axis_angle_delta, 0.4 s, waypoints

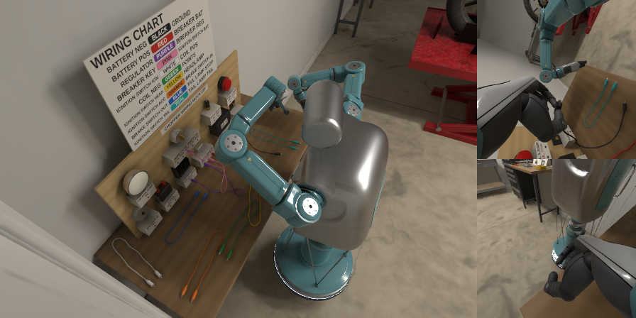R 250 -451 900, -39 -47 -79, -48 84 -26, 10, tips 18 29 107, 17 65 107, 6 43 74. L 375 -174 1130, 37 -6 -93, 14 99 0, 2, tips 18 -35 106, 18 -58 108, 6 -44 65. Base. Camera 15 678 1927, 35 -52 -78, -87 -49 -6

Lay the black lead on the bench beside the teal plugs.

right position: 0.0 0.0 0.0; gripper: 1.0; thumb: 0.0 0.0 0.0; index: 0.0 0.0 0.0; middle: 0.0 0.1 0.0
left position: -3.1 -2.2 -15.5; rotation: 0.14 0.89 -0.43 4.9; gripper: 0.0; thumb: 0.0 -0.4 -0.2; index: 0.0 0.3 -0.2; middle: 0.0 0.0 0.0
base: 0.0 0.0 0.0
